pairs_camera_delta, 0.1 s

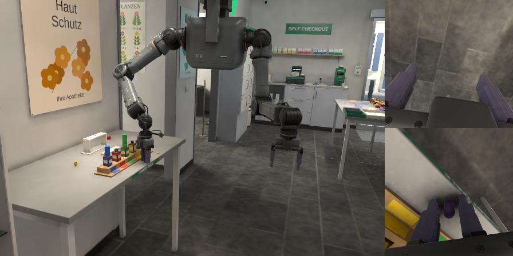R -252 171 1682, -3 97 24, 61 21 -77, 30. L 385 155 1292, -3 97 24, -96 -10 27, 94. Base. Camera 1473, 3 -97 -24

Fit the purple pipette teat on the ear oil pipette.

R: position x=+0 y=+0 z=+0 rotation rx=-0.1 ry=+0.0 rz=+0.0 grip=-26 | L: position x=+0 y=+0 z=+0 | base forward=+0 left=+0 turn_left=+0.0
